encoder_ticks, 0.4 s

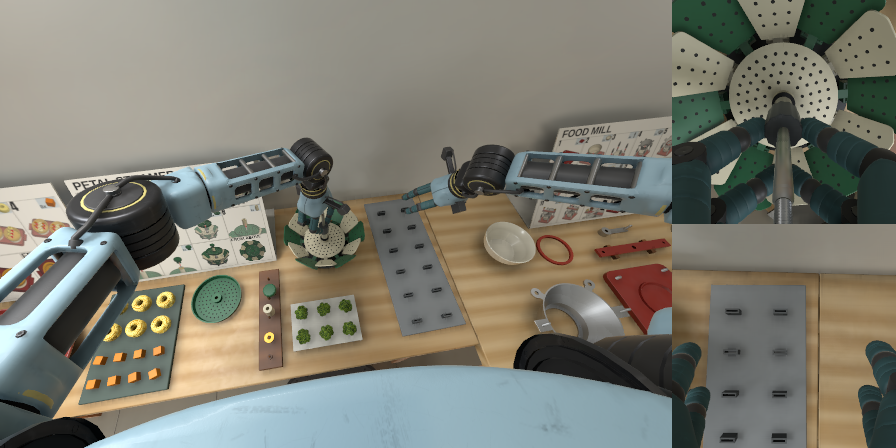R joints 98 72 -123 114 -121 48 -37, 495 -320 174, 42 2 -91, 4 -100 0, 112, tips 18 -66 131, 19 65 131, -19 65 132, -19 -65 131. L joints 74 2 -98 60 -99 75 -161, 505 -21 123, 0 0 -100, -76 65 0, 19, tips 19 17 130, 19 -18 131, -19 -6 127, -19 6 127. Torso joints 839. Base. Head -9 57. Camera 123 -13 705, 53 -8 -84, -15 -99 0
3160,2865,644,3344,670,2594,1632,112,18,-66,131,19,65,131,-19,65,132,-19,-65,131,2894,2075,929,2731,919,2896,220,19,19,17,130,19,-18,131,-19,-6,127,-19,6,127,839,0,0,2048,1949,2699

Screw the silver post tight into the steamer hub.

3160,2865,645,3344,670,2595,1632,112,18,-66,131,19,66,132,-19,66,131,-19,-66,132,2895,2083,927,2743,918,2896,224,6,19,18,130,19,-18,131,-19,-7,127,-19,6,127,839,0,0,2048,1950,2699
